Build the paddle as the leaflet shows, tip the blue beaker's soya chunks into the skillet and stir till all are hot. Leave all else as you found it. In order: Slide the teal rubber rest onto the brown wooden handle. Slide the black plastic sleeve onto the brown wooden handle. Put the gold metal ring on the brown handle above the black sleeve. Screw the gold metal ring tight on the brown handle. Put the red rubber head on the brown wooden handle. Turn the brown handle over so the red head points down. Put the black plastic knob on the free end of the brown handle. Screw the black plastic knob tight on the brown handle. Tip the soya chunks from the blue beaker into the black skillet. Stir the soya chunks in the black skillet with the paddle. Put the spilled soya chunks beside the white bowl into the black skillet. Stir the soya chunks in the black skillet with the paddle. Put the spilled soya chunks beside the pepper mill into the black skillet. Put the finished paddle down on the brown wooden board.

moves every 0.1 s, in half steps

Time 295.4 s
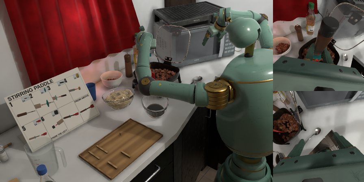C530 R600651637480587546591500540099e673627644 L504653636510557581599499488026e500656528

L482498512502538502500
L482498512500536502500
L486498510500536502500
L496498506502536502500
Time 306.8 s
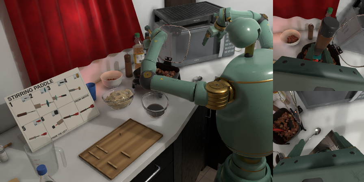C530 R600652637480587546591500541099e673627644 L505653638473558577594500534026e502651531

L486498504500538502500
L488498504500536502500
L492496504502536502500
L492496504502538502500
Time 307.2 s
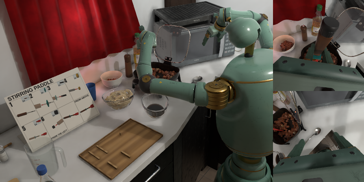C530 R600651637480587546591500541099e673627644 L501653639498557582600500503026e501654529

L492498504502538500500
L492498506500538500500
L492498506500536502500
L496498504502536504500
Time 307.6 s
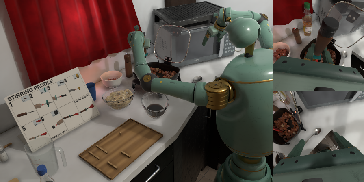C530 R600651637480587546591500540099e673627644 L500653640519558579597499477026e503654534

L502498498502536502500
L510498492502536500500
L524498482502534500500
L536496473502530502500
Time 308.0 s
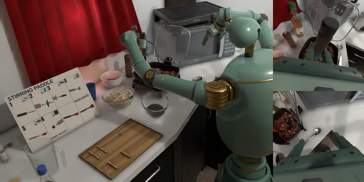C530 R600652637480587546591500540099e673627644 L501653639539557572588500452026e507652540

L539498469500520500500
L541498469498510500500
L539498469
L541498469
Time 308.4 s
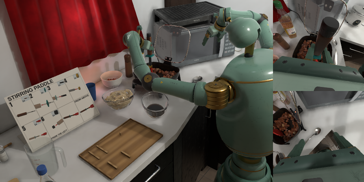C530 R600652637480587546591500541099e673627644 L510653632548557567581501442026e504656535

L542500473500492498500e479518460
L542500477500484498500e479512456
L536500487498476498500
L530502497498468498500
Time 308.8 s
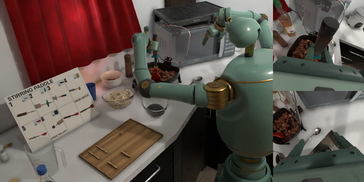C530 R600651637480587546591500541099e673627644 L518653628540557572587501451026e500659527

L524500508498464498500
L520496514500462500500
L518496518502462500500
L520498520502464500500
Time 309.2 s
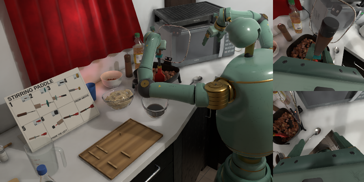C530 R600651637480587546591500540099e673627644 L522653631518557580597500478026e499657525

L526498526500466500500
L529498531500470500500
L529496537
L527496540502498498500
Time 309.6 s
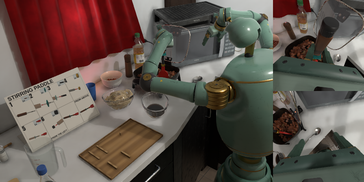C530 R600651637480587546591500540099e673627644 L527653637502557582600501497026e502652532

L527498540502512498500
L525498536502522500500
L516498522502518500500
hold
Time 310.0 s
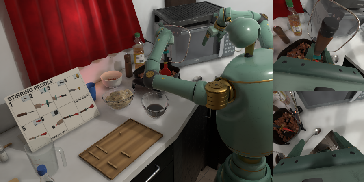C530 R600652638480587546591500540099e673627644 L533653645511558581599501486026e506653539

L502496498
L500496498502500498500
hold
hold
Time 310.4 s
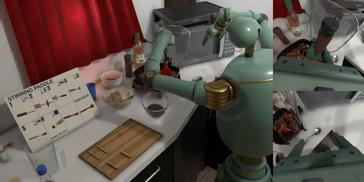C530 R600651637480587546591500541099e673627644 L533653645512557581599500486026e506653539

L502498498
hold
hold
hold
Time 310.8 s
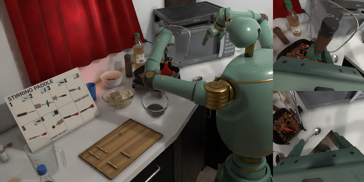C530 R600651637480587546591500540099e673627644 L533653645512557581599500486026e506654539

hold
hold
hold
hold
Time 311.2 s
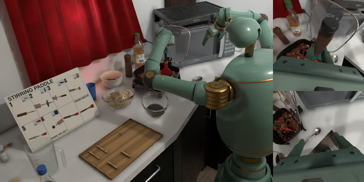C530 R600651637480587546591500540099e673627644 L533653645512557581599500486026e506654539

hold
hold
hold
hold
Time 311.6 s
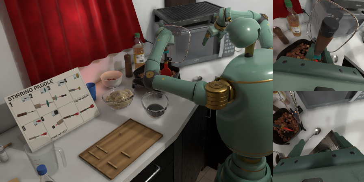C530 R600652637480587546591500540099e673627644 L533653645512557581599500486026e506654539

hold
hold
hold
hold
hold
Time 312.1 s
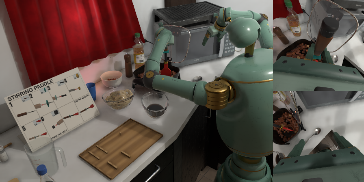C530 R600652637480587546591500540099e673627644 L533653645512557581599500486026e506654539

hold
hold
hold
L480498502
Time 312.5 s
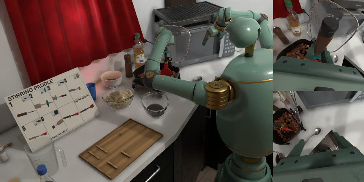C530 R600652637480587546591500540099e673627644 L533653645512557581599500486026e506654539

L460498505
L452498507
L452500509
L456498509
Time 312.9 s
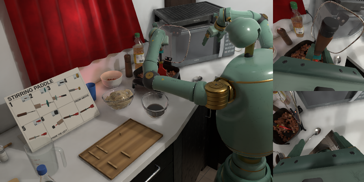C530 R600652637480587546591500541099e673627644 L525653647512557581599499485026e506654538

L456498507
L454498507
L454498509500502500500
L454498509
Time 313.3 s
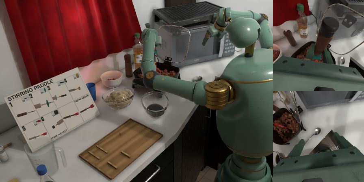C530 R600651637480587546591500540099e673627644 L513653649513557581599499485026e507654540

L454498509
L454496507
L456496507502496502500
L462498505502484500500
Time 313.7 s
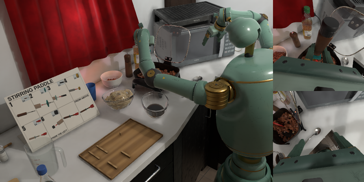C530 R600651637480587546591500540099e673627644 L504653651513557581599500485026e508653542

L470498503500472500500
L480498498500466502500
L488496496500464502500
L490498496500464500500
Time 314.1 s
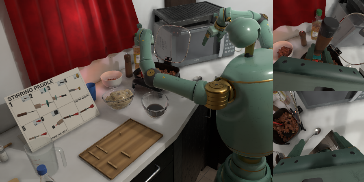C530 R600652637480587546591500541099e673627644 L498653652493557582600500508026e507652541

L492498498500464500500
L494498498500464500500
L494498496498464500500
L494498494498462500500
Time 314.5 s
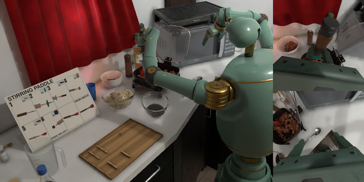C530 R600652637480587546591500540099e673627644 L497653651474557578595500532026e508649542

L494498494500462500500
L496498494500464500500e516480518
L496500494500464498500
L496498496500462498500
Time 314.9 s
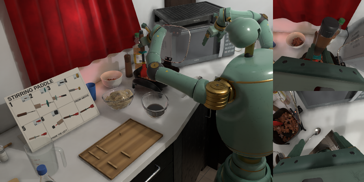C530 R600652637480587546591500540099e673627644 L495653650451557566580499559026e512646546

L498498498500464500500
L506498506498466500500
L514498516500470500500
L524498528500482500500
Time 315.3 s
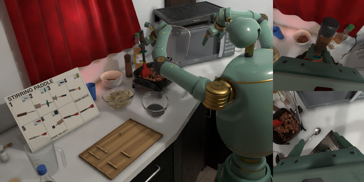C530 R600651637480587546591500540099e673627644 L495653651438557553565500576026e521643555

L529498533
L531498535500506500500
L531498535502516500500
L533498537502524500500
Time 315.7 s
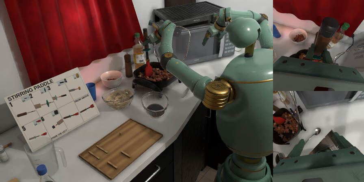C530 R600651638480587546591500540099e673627644 L502653660438557553565500576026e530642561

L535498535502530502500
L537498529502528502500
L540498521500524500500
L544496507500520498500
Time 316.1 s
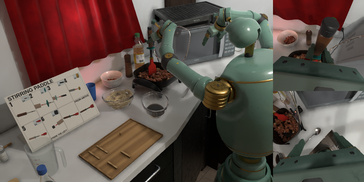C530 R600652637480587546591500541099e673627644 L510653666449557564578501562026e531643562

L544496493502520498500e472502480
L536498485502526498500
L530500483500534500500
L526500484500536500500
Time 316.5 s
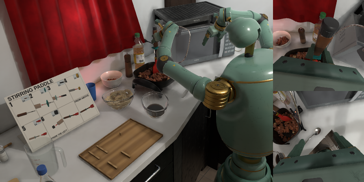C530 R600651637480587546591500541099e673627644 L518653664462557573589500546026e523644557

L526498486500536500500
L528496486500538498500
L528496484500538498500
L528498484500538498500
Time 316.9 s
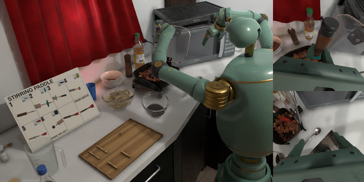C530 R600652638480587546591500541099e673627644 L523653661484556581598500519026e516648551

L528500484498536500500
L526498482500536500500
L526496480500536500500
L524496480500536500500
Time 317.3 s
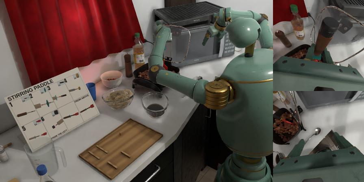C530 R600652638480587546591500541099e673627644 L528653658504557582600500495026e513652547

L524498480500538500500
L518500482500538500500
L508500486498534498500
L488500498496524498500
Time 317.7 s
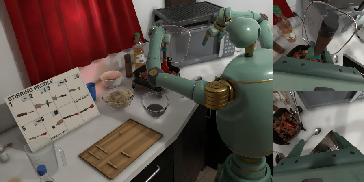C530 R600652637480587546591500541099e673627644 L532653654528556578594500465026e512655547

L468498511498512500500
L458498515
L456498517
L456498517500494500500
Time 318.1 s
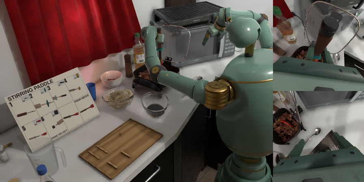C530 R600652637480587546591500540099e673627644 L524653657533557575592500460026e516652551

L458496517500490500500
L456496519500482500500
L454498517500474500500
L454498511500470502500
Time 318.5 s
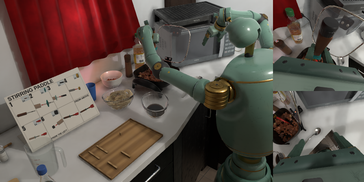C530 R600652638480587546591500540099e673627644 L515653661524557578596499471026e518649553

L454496501500470502500
L458496487500474500500
L462498473500476500500e465502461
L465500465500484500500e465508459
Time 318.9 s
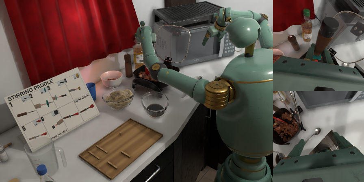C530 R600652638480587546591500541099e673627644 L506653659507557582600499491026e514649549

L471498461500492500500e469508463
L477498458500508502500
L481498460498520502500
L490498476498516500500
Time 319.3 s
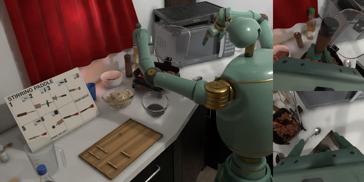C530 R600652637480587546591500541099e673627644 L500653651510557582599500488026e508651542

hold
L502498498
hold
hold
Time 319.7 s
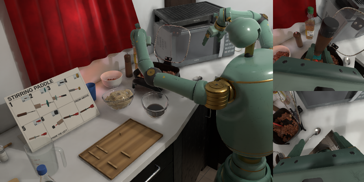C530 R600652638480587546591500540099e673627644 L500653650512557581599499485026e508651542

hold
L500498498500502502500
hold
hold
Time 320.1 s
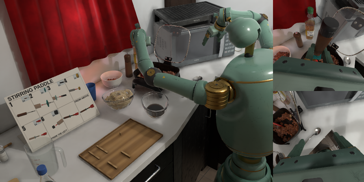C530 R600652637480587546591500540099e673627644 L499653650513557581599500484026e508651542

hold
hold
L502498498
hold
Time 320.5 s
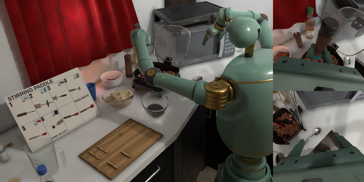C530 R600652637480587546591500540099e673627644 L499653650513557581599500484026e508651542

hold
hold
hold
hold
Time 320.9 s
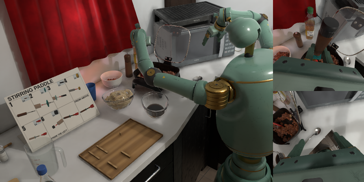C530 R600652637480587546591500540099e673627644 L499653650513557581599500484026e508651541

hold
hold
hold
hold
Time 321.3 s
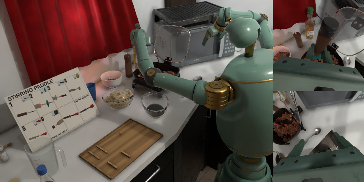C530 R600652637480587546591500540099e673627644 L499653650513557581599500484026e508651541

hold
hold
hold
hold
hold
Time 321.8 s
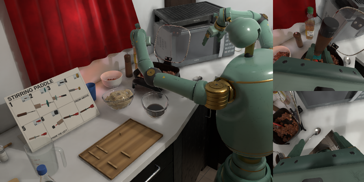C530 R600652637480587546591500540099e673627644 L499653650513557581599500484026e508651541

L522498494
L544498489
L550498487
L550498489
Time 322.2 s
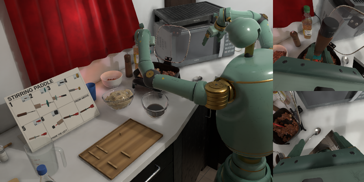C530 R600651637480587546591500541099e673627644 L507653649512557581599501485026e506653539

L548498489
L548498489
L548498489
L548498489
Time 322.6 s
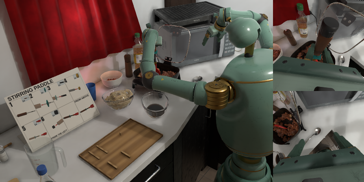C530 R600652637480587546591500541099e673627644 L517653647512557581599500485026e505653537

L548498489
L548498489
L548498489500500498500
L548498489500498496500
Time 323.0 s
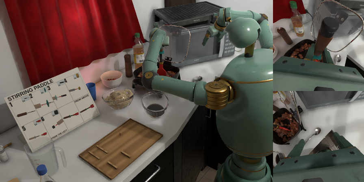C530 R600652637480587546591500540099e673627644 L527653644512557581599500485026e504653536

L538496491500486498500
L530498495500474500500
L520498498500468500500
L512498500500466498500
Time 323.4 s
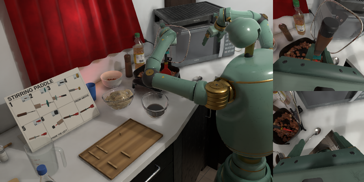C530 R600651637480587546591500540099e673627644 L533653643499557582600501501026e505650538

L506500502500464498500
L504498502500462498500
L504498500500462498500
L506498500500462498500
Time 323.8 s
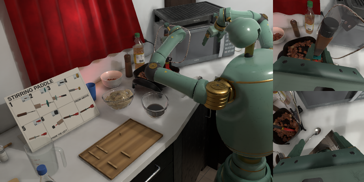C530 R600652637480587546591500540099e673627644 L533653644476557578596500529026e510644543

L506498502500464498500
L504500502500464498500
L502500500500462498500
L502498498502462498500
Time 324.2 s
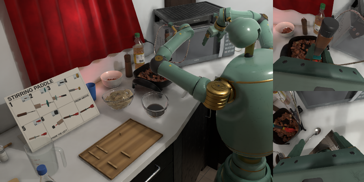C530 R600651637480587546591500540099e673627644 L534653644456558569584500554026e517638549

L498498492502464500500
L490500486500466500500
L480498474500478500500
L469498467500490500500e482488478
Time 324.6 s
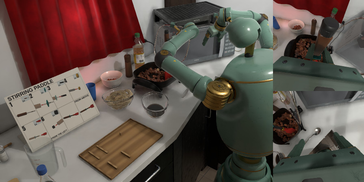C530 R600652638480587546591500540099e673627644 L533653642442557558571500571026e521634552

L465498463
L467498463
L469498465
L467498467
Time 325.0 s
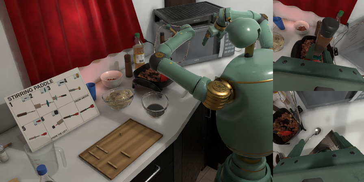C530 R600651637480587546591500541099e673627644 L525653634441557557569499572026e514634545

L465500469498506500500
L464502473498516500500
L466502485496526502500
L468504499496534504500
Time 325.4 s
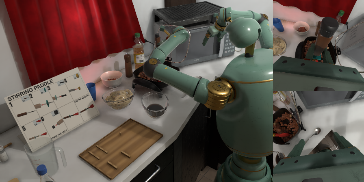C530 R600651637480587546591500541099e673627644 L519652629447558562575498566026e506638536

L474500510500536502500
L474498514500536502500
L470498519500536502500
L466498525502534502500
